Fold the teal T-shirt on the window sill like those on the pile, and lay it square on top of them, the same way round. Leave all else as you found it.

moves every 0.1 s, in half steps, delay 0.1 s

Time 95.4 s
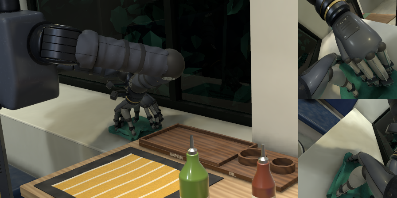C516 R466651700502600498439503579096t515488623i521595627m504606625r487607622l472604602e510572616 L485652716503600497434504575096t515512622i521394624m504393625r487393622l472396602e396580731

Ri500501500e500454528 Lt499504498
Ri500498501m500501500 Lt500502499
Re499488508
Ri500499500
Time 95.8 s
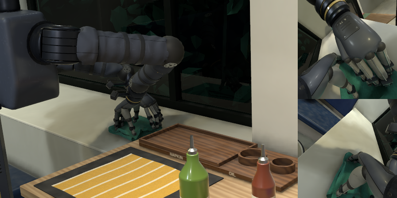C516 R466651700502600498439503579096t515488623i521597627m504606625r487607622l472604602e511563621 L485652716503600497434504575096t515516621i521394624m504393625r487393622l472396602e396580730

hold
hold
R500496500500502500500 L500496500
R500492500500504500500 L500490500
